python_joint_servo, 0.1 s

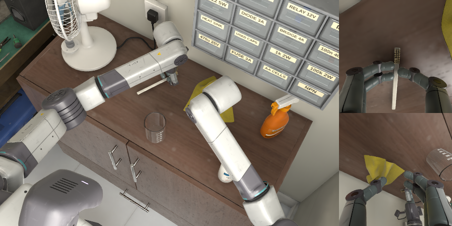R joints 79 22 -59 102 63 -96 -70, 656 -16 932, 23 25 -94, -73 68 0, 35, tips 0 -27 145, 12 25 147, -12 25 147. L joints 79 15 -55 59 54 -100 97, 762 191 809, 0 1 -100, -46 -89 -1, 5, tips 0 12 128, 12 -10 130, -12 -10 130. Torso joints 169. Camera 118 -215 1950, 41 25 -88, 53 -85 1
right.servo_j([1.372, 0.379, -1.022, 1.778, 1.091, -1.675, -1.214])
right.gripper.move(0.035)
right.move_thumb(0.000, -0.027, 0.145)
right.move_index(0.012, 0.025, 0.147)
right.move_middle(-0.012, 0.025, 0.147)
left.servo_j([1.371, 0.256, -0.953, 1.033, 0.944, -1.744, 1.684])
left.gripper.move(0.005)
left.move_thumb(0.000, 0.012, 0.128)
left.move_index(0.012, -0.010, 0.130)
left.move_middle(-0.012, -0.010, 0.130)
torso.move(0.169)

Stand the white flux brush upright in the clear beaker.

right.servo_j([1.371, 0.379, -1.022, 1.777, 1.091, -1.674, -1.214])
right.gripper.move(0.036)
right.move_thumb(0.000, -0.027, 0.146)
right.move_index(0.012, 0.026, 0.147)
right.move_middle(-0.012, 0.026, 0.147)
left.servo_j([1.377, 0.266, -0.935, 1.062, 0.958, -1.769, 1.676])
left.gripper.move(0.001)
left.move_thumb(0.000, 0.011, 0.128)
left.move_index(0.012, -0.008, 0.130)
left.move_middle(-0.012, -0.008, 0.129)
